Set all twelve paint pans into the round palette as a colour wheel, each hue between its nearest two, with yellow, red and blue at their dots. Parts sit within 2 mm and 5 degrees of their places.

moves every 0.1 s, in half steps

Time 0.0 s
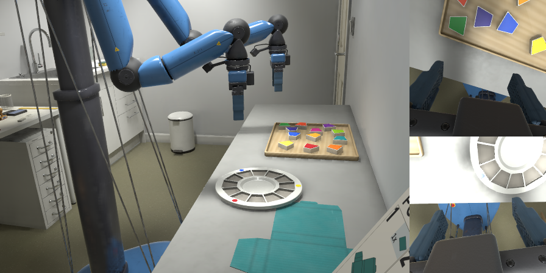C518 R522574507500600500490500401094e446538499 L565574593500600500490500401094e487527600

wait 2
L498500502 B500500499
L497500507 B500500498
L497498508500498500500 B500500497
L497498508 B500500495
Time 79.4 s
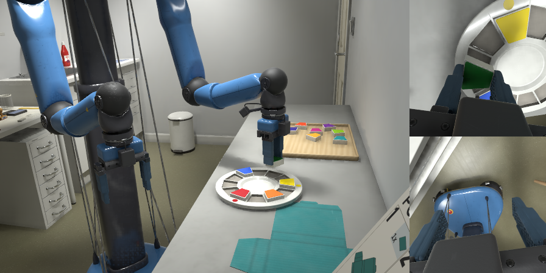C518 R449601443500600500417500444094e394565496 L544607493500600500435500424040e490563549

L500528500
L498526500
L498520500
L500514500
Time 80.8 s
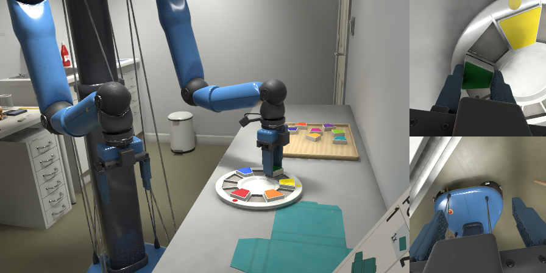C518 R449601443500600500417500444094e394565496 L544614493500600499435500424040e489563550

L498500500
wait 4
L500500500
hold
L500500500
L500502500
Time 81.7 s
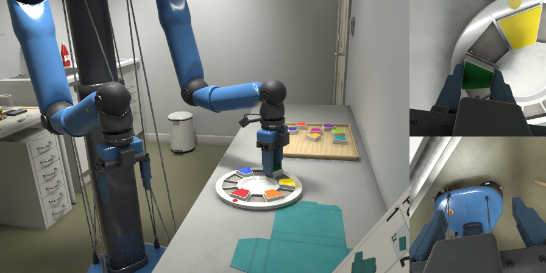C518 R449601443500600500417500444094e394565496 L544614493500600499435500424040e489563550

L500504500
L500506500
L500506500
L500504500
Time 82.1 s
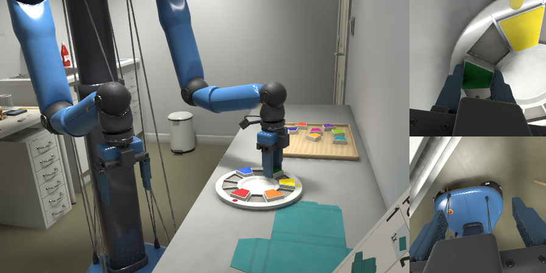C518 R449601443500600500417500444094e394565496 L544615493500600499435500424040e489563550

L500502500
L500502500
hold
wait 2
L500500500502500500514
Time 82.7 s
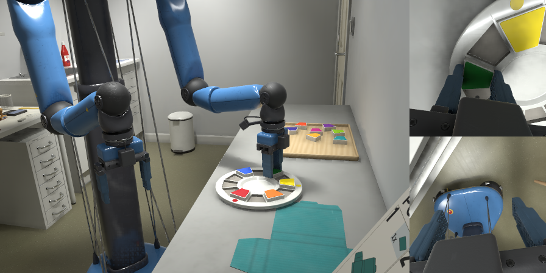C518 R449601443500600500417500444094e394565496 L544616493500600499435500424040e489563550

L500500500502500500509
L500500500500500500500
hold
hold
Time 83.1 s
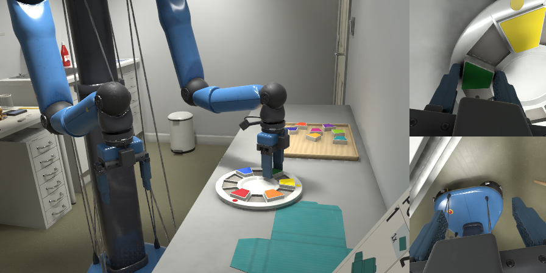C518 R449601443500600500417500444094e394565496 L544616493500600500435500424049e489563550

hold
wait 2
L500496500
L500490500
L500478500
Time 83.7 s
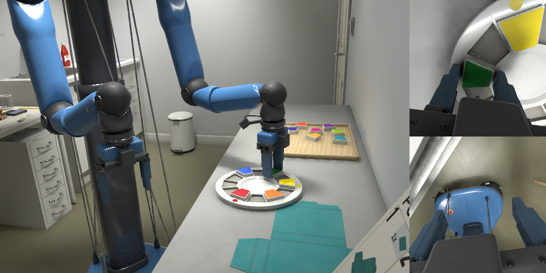C518 R449601443500600500417500444094e394565496 L544615493500600500435500424049e489563550

L500468502
L501464504
L505464505500498500503
L514474514
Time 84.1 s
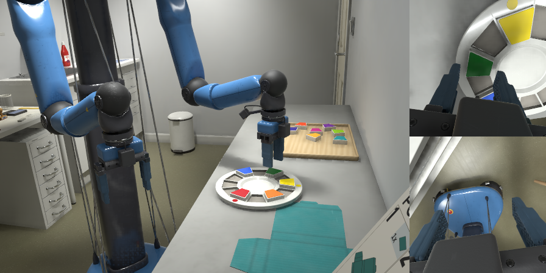C518 R449601443500600500417500444094e394565496 L545607494501600500436500423049e489563550

L526486525500496500500
L542494536500494500500
L555498547500492500500
L561502556500492500500
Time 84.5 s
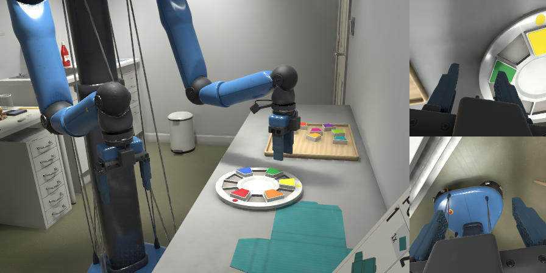C518 R449601443500600500417500444094e394565496 L555606502500600499440500420052e493562551

L563502562500492500500
L566500563502492500500
L567500561502490500500
L565500561500490500500
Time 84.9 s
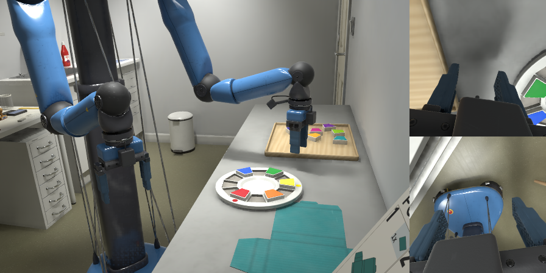C518 R449601443500600500417500444094e394565496 L570606516500600500445500416052e499561552

L567500561500492498500
L565500561502492498500
L563500562502490500500
L563500562500490500500
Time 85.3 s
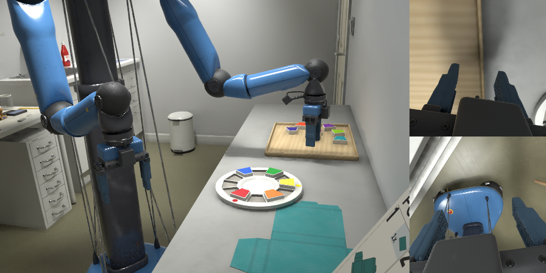C518 R449601443500600500417500444094e394565496 L585607529500600500451500413052e508558554

L563500562500490498500
L563498562500490498500
L563498562500492500500
L563498560502492500500
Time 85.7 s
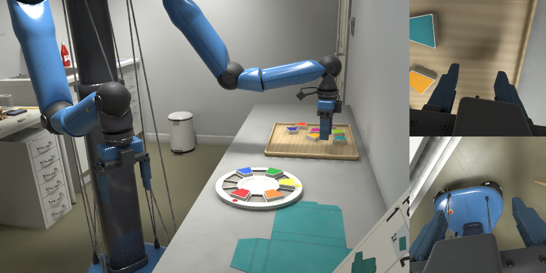C518 R449601443500600500417500444094e394565496 L599607542500600499457499410052e519552557

L563498558502492500500
L561500556500490498500
L556502551500492498500
L544506540500494500500
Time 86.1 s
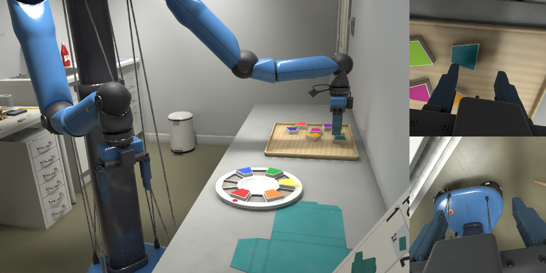C518 R449601443500600500417500444094e394565496 L612607554500600500463500407052e532544561

L535508531502496500500
L521512519502498498500
L507510507500498498500
L500508502
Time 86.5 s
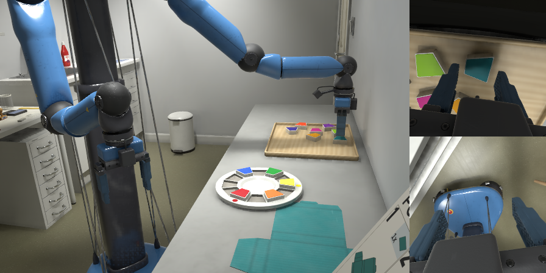C518 R449601443500600500417500444094e394565496 L616610557500600500465500406052e537539563

hold
hold
L500500500
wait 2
L500502500
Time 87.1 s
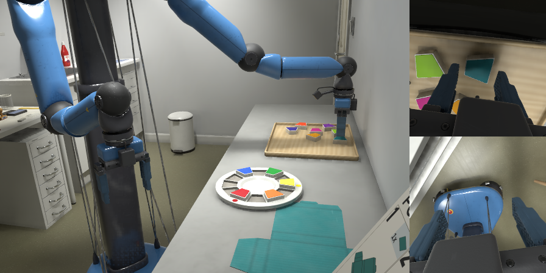C518 R449601443500600500417500444094e394565496 L616610557500600500465500406052e537539563

L498506500
L498512498
L500518498
L502518498
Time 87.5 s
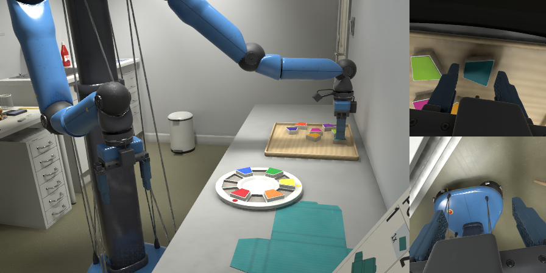C518 R449601443500600500417500444094e394565496 L616613557500600500465500406052e538538562

L502518500
L500514500
L500508500
L500504500
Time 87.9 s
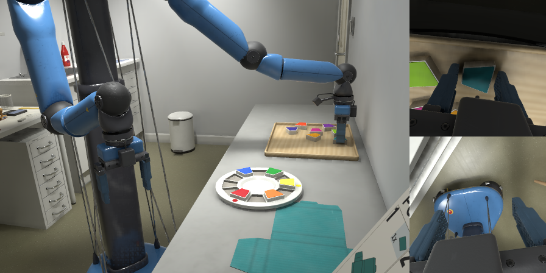C518 R449601443500600500417500444094e394565496 L616616557500600500465500406052e539537562

hold
hold
L498500500500500500483
L498500500
hold
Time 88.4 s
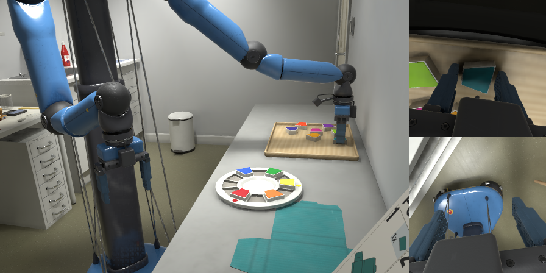C518 R449601443500600500417500444094e394565496 L616616557500600500465500406052e539537562

hold
hold
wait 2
L500500500500500500494
hold
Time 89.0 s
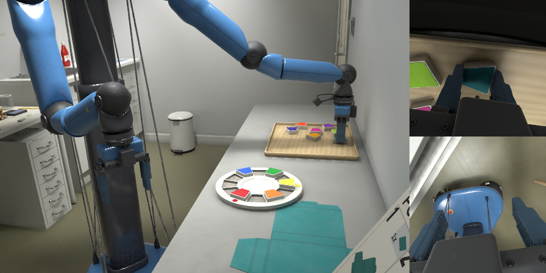C518 R449601443500600500417500444094e394565496 L616616557500600500465500406040e539537562

hold
L500498500
L500494500
L498484500
L498474500
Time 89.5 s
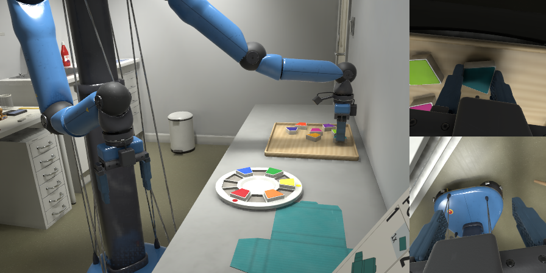C518 R449601443500600500417500444094e394565496 L616614557500600500465500406040e538538562

L498464500
L496458501
L496462501500502500500
L496468499500504500500
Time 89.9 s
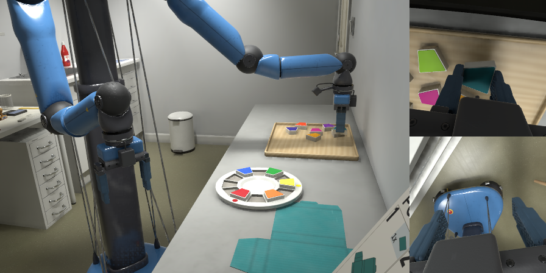C518 R449601443500600500417500444094e394565496 L615606557501600500464500407040e536540563

L493478497500506500500
L491490493500510502500
L486496490500514502500
L484498486500518500500
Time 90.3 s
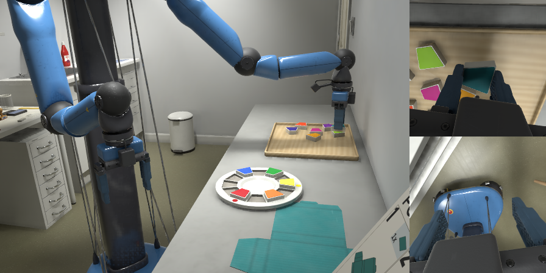C518 R449601443500600500417500444094e394565496 L613604555500600500456500410040e534542562

L477500483500522500500
L475498481500526500500
L473498480500528500500
L471498478500532500500
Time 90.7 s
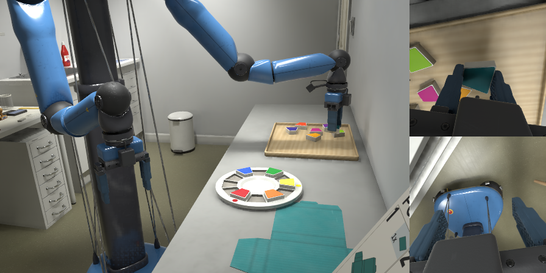C518 R449601443500600500417500444094e394565496 L607603551501600500438500421040e529546561

L468500476500534500500
L466500475500534500500
L466500473500536500500
L466500473500538500500
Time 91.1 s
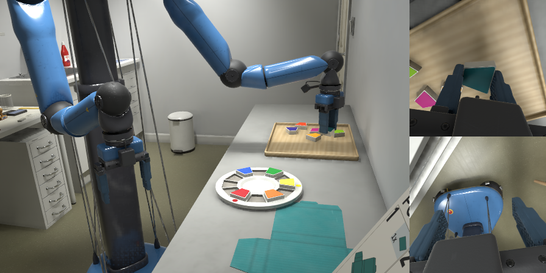C518 R449601443500600500417500444094e394565496 L600603545501600500419501441040e522551559

L468502474500536500500
L466502473500536502500
L466498473500536502500
L464498473498536500500
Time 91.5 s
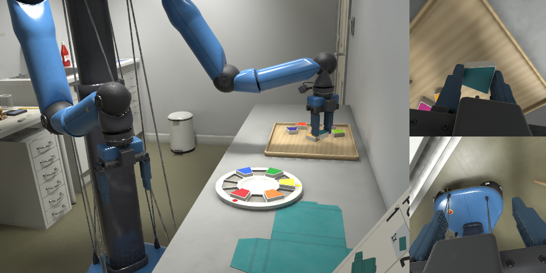C518 R449601443500600500417500444094e394565496 L592603540500600500406500465040e516554557

L464498473498536500500
L464500475500536500500
L466500475500538500500
L466500475500538500500
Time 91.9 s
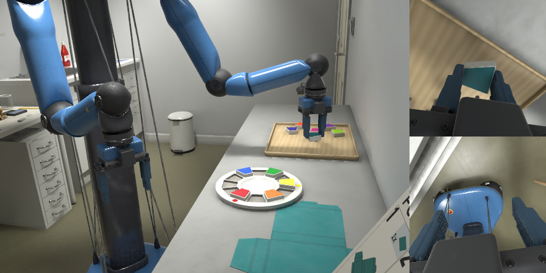C518 R449601443500600500417500444094e394565496 L584604534501600499400500494040e509557556

L466500473500536500500
L466500475500536500500
L464500475500536500500
L464500475500536500500
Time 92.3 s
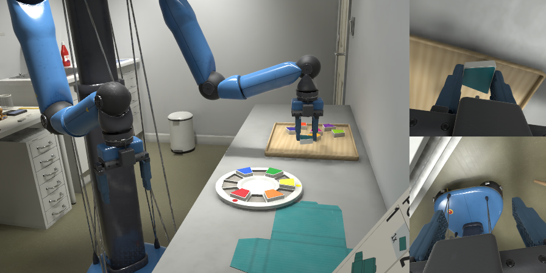C518 R449601443500600500417500444094e394565496 L577604528501600500402501521040e504560556

L466500475500536502500
L466498475500536502500
L466498475500536500500
L466500473498536500500
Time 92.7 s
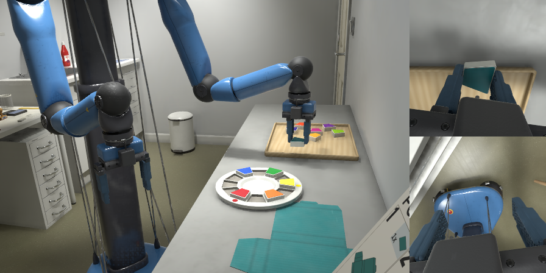C518 R449601443500600500417500444094e394565496 L570603523500600500410500544040e499561555

L466500475498536500500
L464500475500538500500
L464498475500538500500
L464500473500536500500
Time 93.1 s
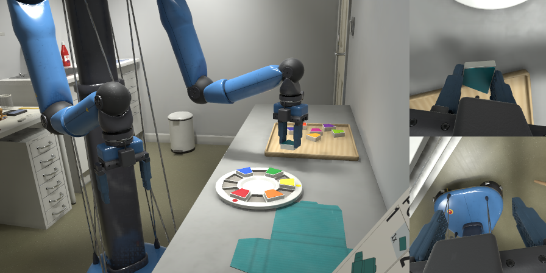C518 R449601443500600500417500444094e394565496 L561604517500600499429501570040e494563555

L466498473500536500500
L466500473500536502500
L466500473500536500500
L466500473500536500500
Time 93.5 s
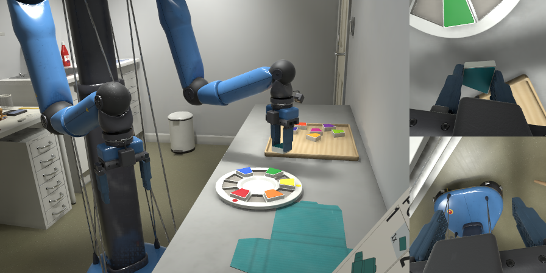C518 R449601443500600500417500444094e394565496 L554604512500600500448500586040e490564555

L466500475498536500500
L466500475498536500500
L466498473500536500500
L468498472500536500500
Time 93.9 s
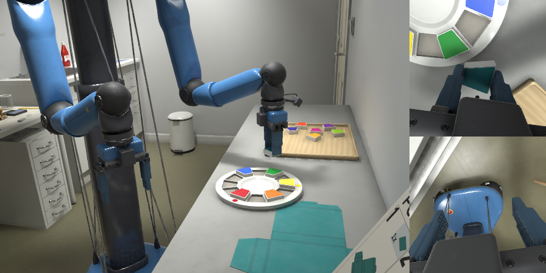C518 R449601443500600500417500444094e394565496 L547604506500600499474501596040e487564555

L470500474500534502500
L471500478500532502500
L473498480500530500500
L475498481500528500500
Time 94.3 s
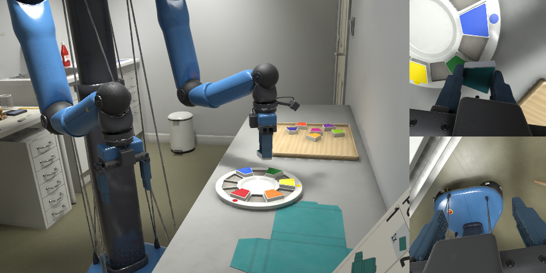C518 R449601443500600500417500444094e394565496 L540604501500600500499500600040e485564555

L478500485500524500500
L480500489498518500500
L484500490498514500500
L491502491500512500500
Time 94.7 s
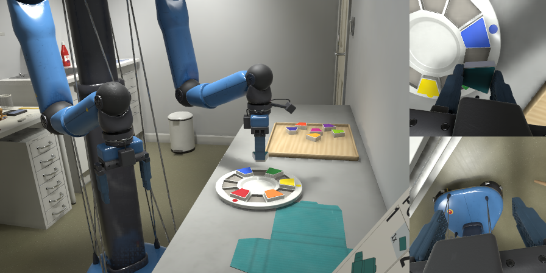C518 R449601443500600500417500444094e394565496 L536604498500600499515501599040e483565555

L493510493500508500500
L495518495500504500500
L496524499500502500500
L498528498
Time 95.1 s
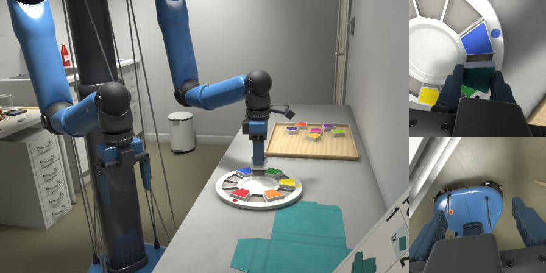C518 R449601443500600500417500444094e394565496 L535607497500600500518500598040e483565555

L498526500
L498522500
L500512502
L500506502
